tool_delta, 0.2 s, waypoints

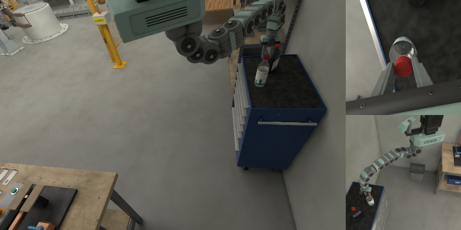R 545 735 1158, 1 100 0, 99 -1 -16, 34. Base. Camera 976, -10 73 68, 99 14 0

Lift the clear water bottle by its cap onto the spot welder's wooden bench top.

R499497505501500507466 B500500500
